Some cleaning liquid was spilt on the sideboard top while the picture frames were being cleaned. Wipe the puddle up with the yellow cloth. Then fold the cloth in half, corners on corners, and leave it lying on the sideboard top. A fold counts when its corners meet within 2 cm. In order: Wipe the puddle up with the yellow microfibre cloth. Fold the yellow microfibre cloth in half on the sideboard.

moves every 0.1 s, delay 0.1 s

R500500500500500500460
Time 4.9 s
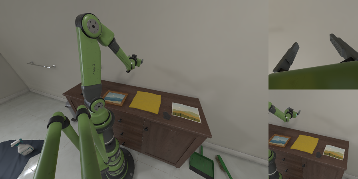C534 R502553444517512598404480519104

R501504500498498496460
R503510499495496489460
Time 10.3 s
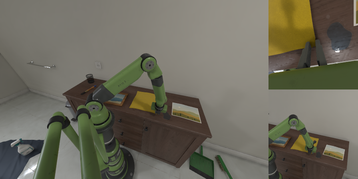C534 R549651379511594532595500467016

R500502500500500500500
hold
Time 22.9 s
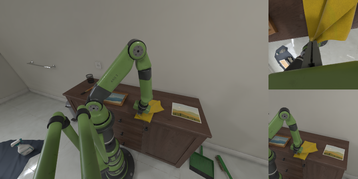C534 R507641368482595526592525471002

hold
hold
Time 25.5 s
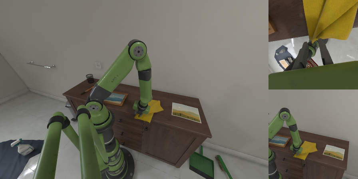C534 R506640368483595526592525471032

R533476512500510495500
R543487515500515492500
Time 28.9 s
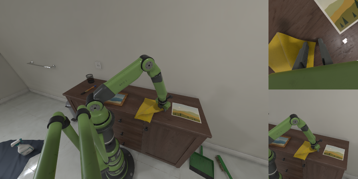C534 R563650388526594523566501425029

R500504500499500500500
hold
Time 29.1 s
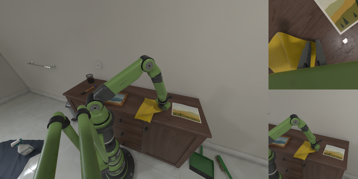C534 R564651388526594523566501425016

hold
hold
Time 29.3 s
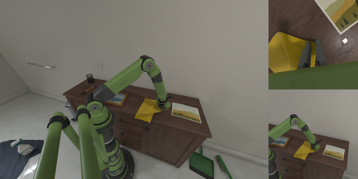C534 R564651388526594523566500425016

hold
hold
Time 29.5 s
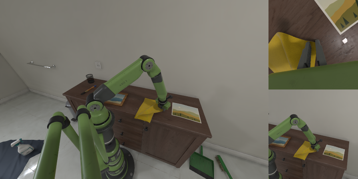C534 R564651388526594523566500425016

hold
hold
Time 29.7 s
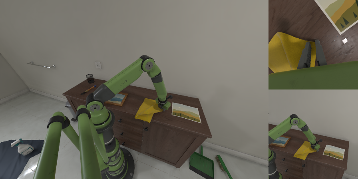C534 R564651388526594523566500425016

hold
R500503500500500500492
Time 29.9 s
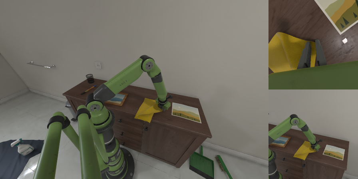C534 R564651388526594523566500425016

R500504500500500500492
R500504500500500500492
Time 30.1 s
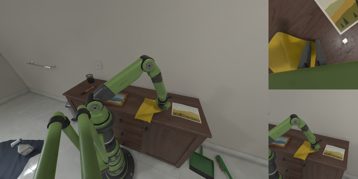C534 R564651388526594523566500425015

R501504500499500500494
hold
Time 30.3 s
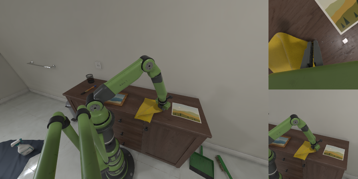C534 R564651388526594523566500425006

hold
hold
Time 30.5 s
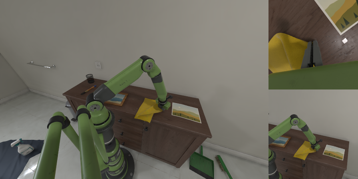C534 R564651388526594522566500425004

hold
hold
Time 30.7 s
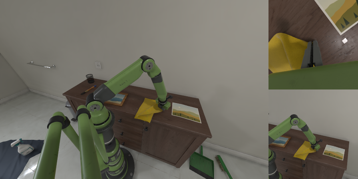C534 R564651388526594522566500425004

hold
hold
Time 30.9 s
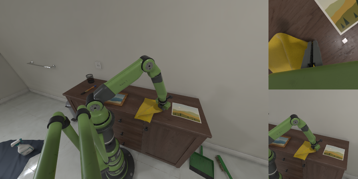C534 R564651388526594522566500425004

hold
hold
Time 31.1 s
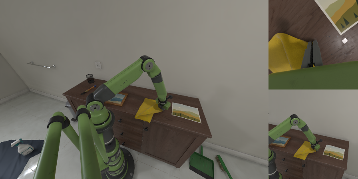C534 R564651388526594522566500425004

hold
hold
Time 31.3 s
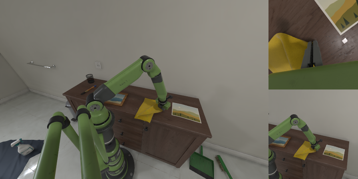C534 R564651388526594522566500425004

R494493502
R489482505
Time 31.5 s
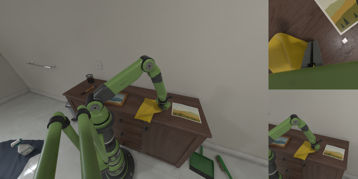C534 R564651388526594522566500425004

R484472509500500500495
R481468511
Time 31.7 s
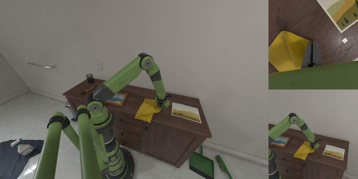C534 R562648389526594522566500425004

R478468515500499500500
R475471519500498500500
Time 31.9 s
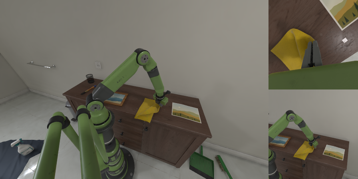C534 R557641392526594522566500425003

R473475524500497500500
R472479528500497501500
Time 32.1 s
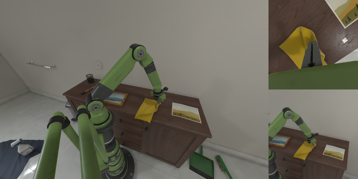C534 R554636395526594522567499425002

R471487531500497501500
R472496531
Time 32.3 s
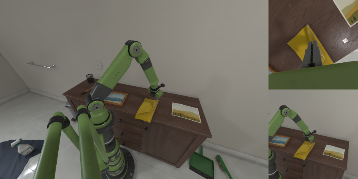C534 R547631402525594523568500427002

R474506530501499500500
R477512529
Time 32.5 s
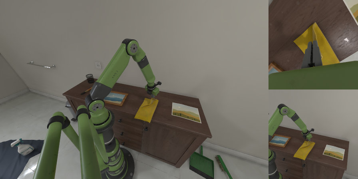C534 R541631408525594523569500428002

R481517525
R484518523
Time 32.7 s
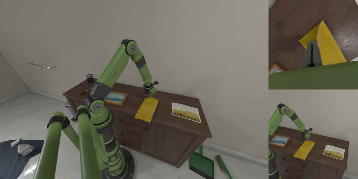C534 R537634413525594524569500428002

R488518520
R491516517
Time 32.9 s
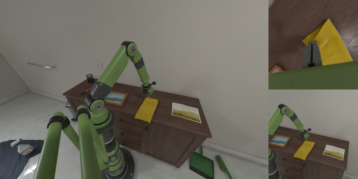C534 R534638418525594524569500428002

R495510511
hold
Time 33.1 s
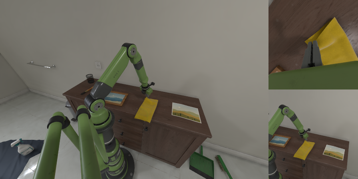C534 R533640420525594524569500428002

R499500501
hold
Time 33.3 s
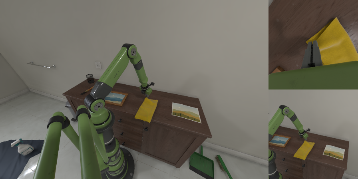C534 R532641421525594524569500428002

hold
hold
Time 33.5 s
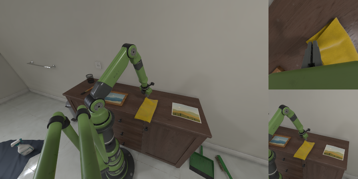C534 R532641421525594524569500428002

hold
R498506503
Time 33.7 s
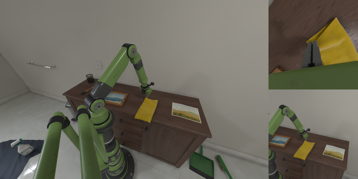C534 R532641421525594524569500428002

R497512507
R496515509
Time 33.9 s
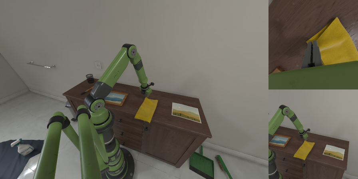C534 R531642422524594524569500428002

R496515509
R496513508
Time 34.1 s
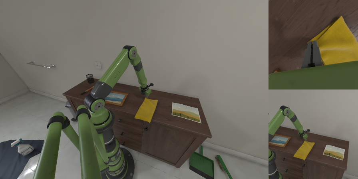C534 R531645423524594524569500428002

R496512506
R498511504
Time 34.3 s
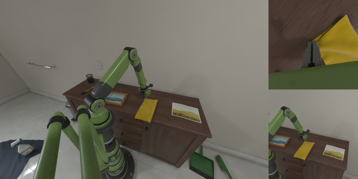C534 R530648425524594524569500428002

R499510501
hold
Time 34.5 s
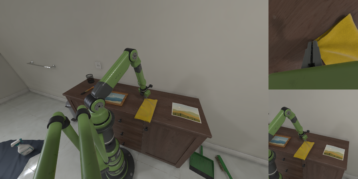C534 R530650426524594524569501428002

R500502501
R500502509
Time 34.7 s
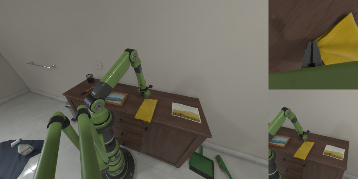C534 R530651426524594524569501428002

R501502519
R501502525
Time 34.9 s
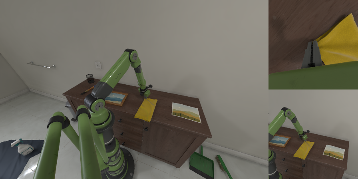C534 R530651427524594524569500428002

R500501527
R500501525
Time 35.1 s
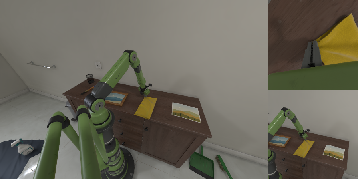C534 R530651433525594524569500428002

R500502523
R500501515
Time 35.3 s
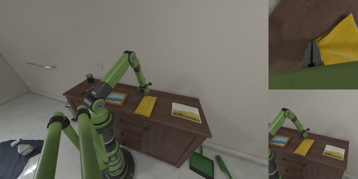C534 R530651437525594524569500428002

hold
hold
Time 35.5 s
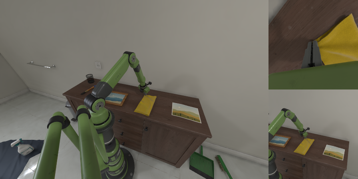C534 R530651440525594524569500428002

hold
hold
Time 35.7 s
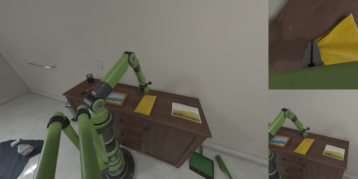C534 R530651441525594524569500428002

R500498500500500500530
R499494499
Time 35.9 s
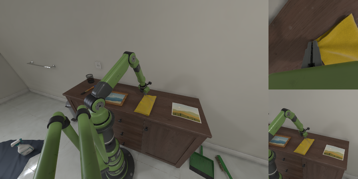C534 R530651441525594524569500428002

R499490499
R499489499
